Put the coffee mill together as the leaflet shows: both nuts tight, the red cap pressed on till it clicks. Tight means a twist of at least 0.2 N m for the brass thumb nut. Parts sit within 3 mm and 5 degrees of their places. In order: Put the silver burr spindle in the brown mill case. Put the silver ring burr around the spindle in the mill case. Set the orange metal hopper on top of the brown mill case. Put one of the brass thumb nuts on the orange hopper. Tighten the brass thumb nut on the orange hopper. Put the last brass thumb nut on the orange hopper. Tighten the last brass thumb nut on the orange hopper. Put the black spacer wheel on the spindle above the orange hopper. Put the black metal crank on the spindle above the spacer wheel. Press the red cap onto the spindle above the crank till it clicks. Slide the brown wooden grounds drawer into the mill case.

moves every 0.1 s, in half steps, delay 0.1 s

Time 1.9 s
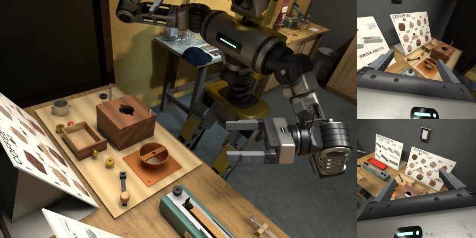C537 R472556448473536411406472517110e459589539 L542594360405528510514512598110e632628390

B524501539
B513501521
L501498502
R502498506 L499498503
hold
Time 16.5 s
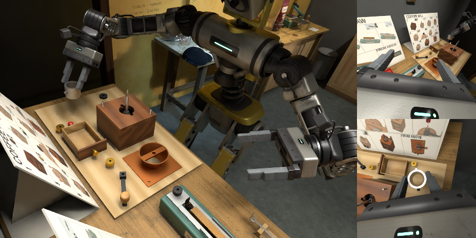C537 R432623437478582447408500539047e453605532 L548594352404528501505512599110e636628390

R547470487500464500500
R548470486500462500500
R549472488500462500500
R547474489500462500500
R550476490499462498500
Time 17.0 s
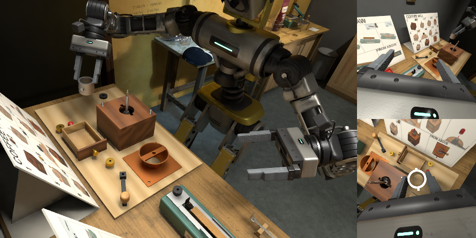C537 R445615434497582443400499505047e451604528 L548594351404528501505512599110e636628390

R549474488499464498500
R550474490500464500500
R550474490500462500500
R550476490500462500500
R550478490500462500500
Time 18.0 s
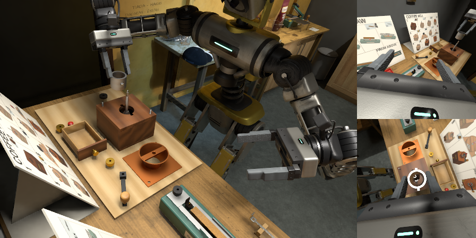C537 R472603428535582455421500439047e449602510 L548594351404528501505512599110e636628390

R526518496500478500500
R513544499500488500500
R504562500
R501568502
R498562501
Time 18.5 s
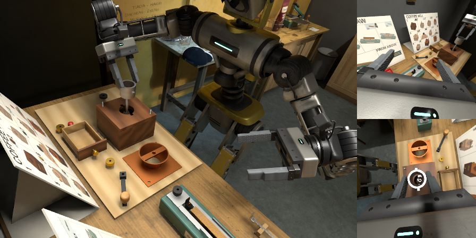C537 R478610427542582461432500426047e450606508 L548594351404528501505512599110e636628390

R498544501
R500526500
R500512500
hold
hold
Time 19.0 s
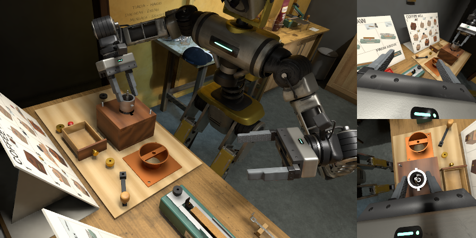C537 R478621427542582461432500426047e452611512 L548594351404528501505512599110e636628390

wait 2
R501502502
R501506502498500501500
R501512502
R500514500
R500518500
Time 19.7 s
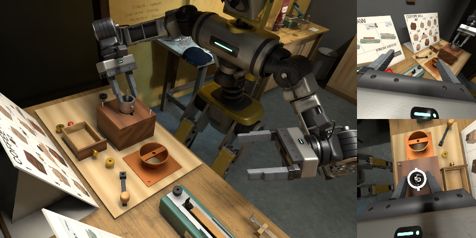C537 R478623427542582461432499426047e452611513 L548594351404528501505512599110e636628390

R500522500
R500524500
R500522500
R500518500
R500514500
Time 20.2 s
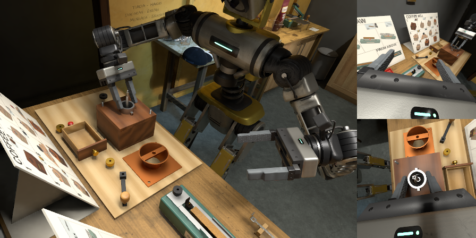C537 R478629427542582461432499426047e454614515 L548594351404528501505512599110e636628390

hold
hold
hold
R500504500500500500514 L490506508501498497500
R500502500500500500511 L479514517501496493500
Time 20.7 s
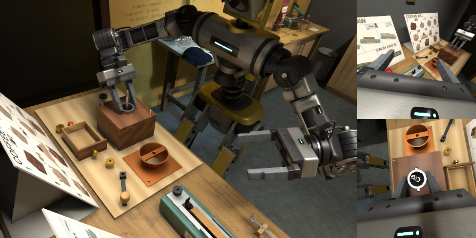C537 R478630427542582461432499426048e454614515 L548594352404528501505512599110e636628390

R500488500e501502493 L462526533503494486500
R498472501 L448536547502492480500
R486460508500502500500 L439544558503490477500
R469454513500508500500 L433546562505488474500e493472466
R455462517499520498500 L432548565505488474500e470472454
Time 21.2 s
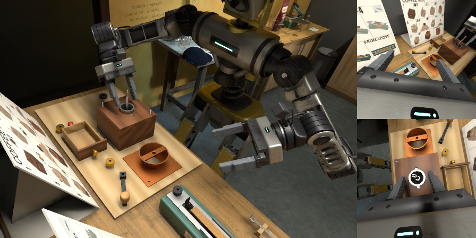C537 R476624428541582460431499427058e453613514 L535603363410544495499508600110e637625388

R450476516499532498500 L432548565505488474500e445484451
R449486519499536498500 L432548565507488475500e414502455
R447490518497538499500 L432548565507488475500e389518466
R445496518497538499500 L434550564509488475500
R445496518497538499500 L435552564509488475500
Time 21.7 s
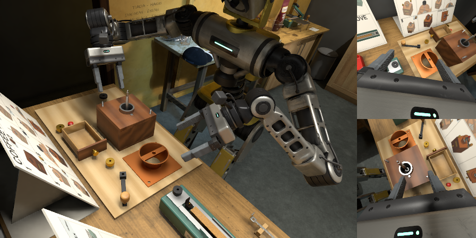C537 R463619433529581448413500451058e452609524 L517617380424564489489504599110e619623377

R444498521497538499500 L438560560507488475500
R446498520497536499500 L445566555507488475500
R446500520496536500500 L461566542508490477500
R445502518496538500500 L477560527506492482500
R444502521497538499500 L490542513505496491500
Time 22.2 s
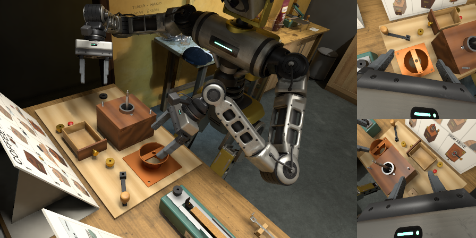C537 R448619439509579439401500484058e454606535 L503633394442580487479501598110e592629379

R444500521497538499500 L497526503503498497500
R444500521496538502500 L500512500
R445502523496538502500
R443502524498538501500
R443500524498538501500
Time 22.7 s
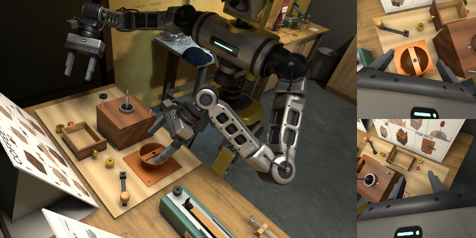C537 R432619444487577437402500520058e456602544 L502638395444582487477500597110e590631381

R443502524498538501500
R445502525496538502500
R445502525496538502500
R445502525498536501500
R447500524498534501500
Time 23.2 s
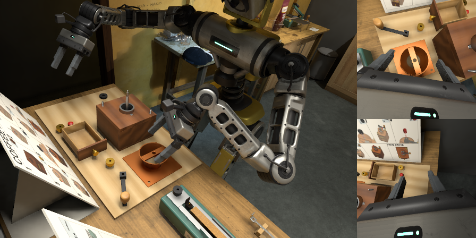C537 R417619451466575444415500553058e457600547 L502638395444582487478500597110e590631381

R453500522498532501500
R466500516499524503500
R478502509499516503500
R489500505
hold
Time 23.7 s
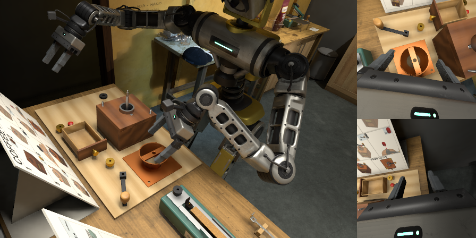C537 R408620455453574452429500570058e457601547 L502638395444582487478500597110e590631381

hold
hold
L499510498
L499520498
L500532500
L500538500
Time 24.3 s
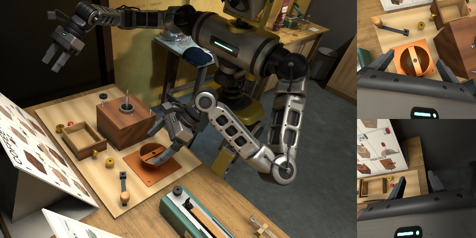C537 R408620456453574452429500570058e457601546 L502641395444582487478500597110e591632381

L499534498
L499522498500502500500
L500512500
hold
hold
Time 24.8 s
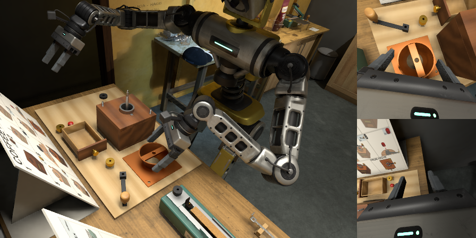C537 R408620456453574452429500570058e457601546 L502648395444582488478500598110e595634383

L500500500500500500460
L500498500500500500460
L500498500500500500460
L500498500500500500490
L500496500500500500490
L500486500500500500490
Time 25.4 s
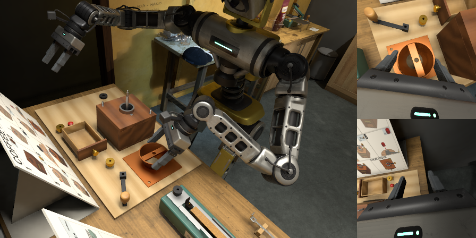C537 R407620456453574452429500570058e457601547 L502648395444582488478500598091e595634383

L500468500
L499440503
L498414505
L492398508e442448465
L488394512e443420452
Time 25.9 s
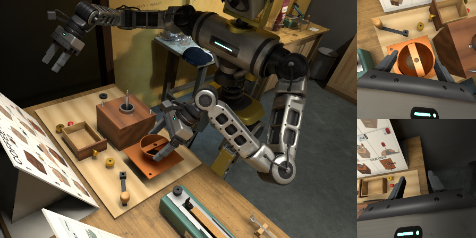C537 R408620455453574452429500570058e457601546 L502636395444582488478500598091e589630380

L485404515498508501500e454410452
L486420519500516500500e465426467
L486440519501526502500e477452481
L486452519501534502500e484474492
L486462519500536500500
